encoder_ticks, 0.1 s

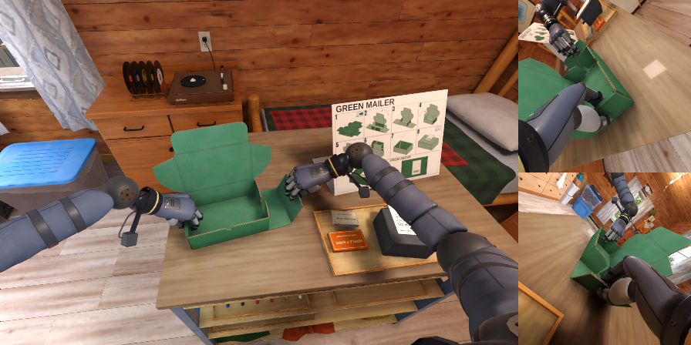R joints 33 41 -31 75 104 -76 -91, 540 -220 61, 16 34 -93, -6 94 34, 0, tips 15 40 125, 21 53 125, 4 53 125, -13 52 122, -28 51 110. L joints 64 42 -85 91 93 -47 -55, 522 106 39, 15 1 -99, 1 100 1, 3, tips 15 -40 125, 23 -59 124, 6 -57 123, -10 -44 55, -22 -42 51. Torso joints 759. Base. Head -12 46. Camera 126 -19 632, 68 -15 -72, -22 -98 0
2426,2511,1700,2902,3236,1186,1016,0,15,40,125,21,53,125,4,53,125,-13,52,122,-28,51,110,2772,2522,1082,3082,3110,1516,1427,3,15,-40,125,23,-59,124,6,-57,123,-10,-44,55,-22,-42,51,759,0,0,2048,1906,2571

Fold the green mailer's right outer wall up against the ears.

2457,2525,1639,2978,3135,1227,1138,0,17,62,116,20,45,121,4,48,123,-12,47,120,-27,49,109,2760,2517,1081,3063,3120,1516,1408,0,19,-74,108,22,-46,120,6,-46,118,-10,-43,57,-22,-42,51,759,0,0,2048,1905,2571
